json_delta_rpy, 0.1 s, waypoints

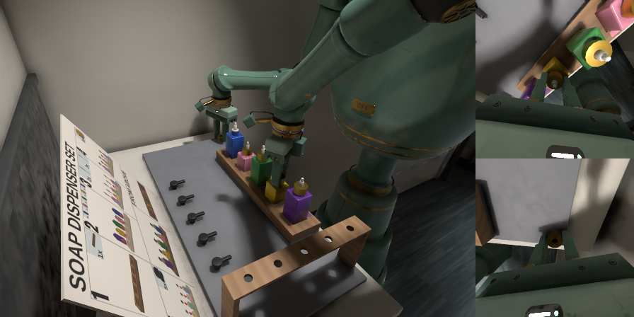R 304 -416 27, 0 0 -100, 34 -94 0, 29. L 333 -33 110, 0 1 -100, -86 -51 -1, 29. Base. Camera 687 368 493, -42 -73 -54, -88 48 4

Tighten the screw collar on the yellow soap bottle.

{"right": {"position": {"x": 0.4, "y": -0.3, "z": -0.2}, "rotation": {"roll": 0.2, "pitch": 0.1, "yaw": 0.0}, "grip": 0.00}, "left": {"position": {"x": -0.1, "y": 0.1, "z": -1.6}, "rotation": {"roll": 0.0, "pitch": 0.1, "yaw": -0.4}, "grip": 0.00}, "base": {"forward": 0.4, "left": 0.4, "turn_left": -0.1}}
